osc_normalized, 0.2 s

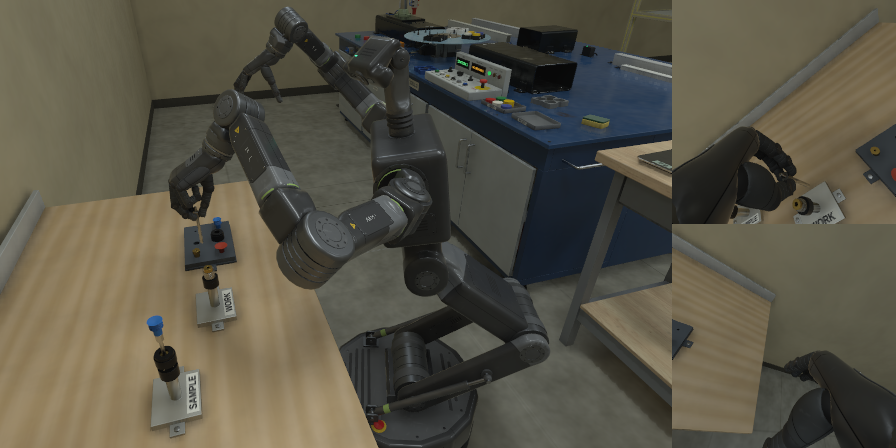R 450 -222 1153, 0 0 -100, 100 0 0, 96, tips 15 -12 123, 21 106 124, 4 106 125, -13 107 122, -28 104 102. L 475 307 1076, 0 0 -100, -94 -34 0, 1, tips 15 -39 124, 24 -54 125, 6 -55 125, -10 -42 57, -22 -41 51. Camera 147 1084 1525, 6 -85 -52, -100 -6 -1

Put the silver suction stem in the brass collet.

[-0.001, 0.002, 0.001, 0.000, 0.000, 0.000, -1.00, 0.000, 0.000, 0.000, 0.000, 0.000, 0.000, 0.000, 0.000, 0.000, 0.000, 0.000, 0.000, 0.000, 0.000, 0.000, -0.084, 0.179, -0.051, 0.000, 0.000, 0.000, 1.00, 0.000, 0.000, 0.000, 0.000, 0.000, 0.000, 0.000, 0.000, 0.000, 0.000, 0.000, 0.000, 0.000, 0.000, 0.000]
